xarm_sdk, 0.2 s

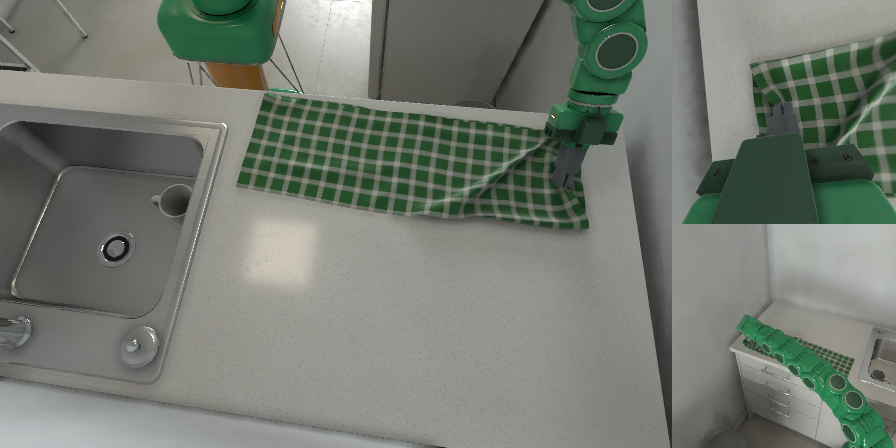R 824 -489 938, 3 -61 -79, -100 0 -3, 3. Camera 491 -854 1564, -9 34 -93, 99 13 -5
arm.set_servo_cartesian([823.6, -489.1, 938.2, -177.5, -37.7, -91.5])
arm.set_gripper_position(23)

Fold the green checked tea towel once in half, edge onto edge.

arm.set_servo_cartesian([832.7, -496.9, 943.2, -177.2, -42.9, -91.7])
arm.set_gripper_position(37)
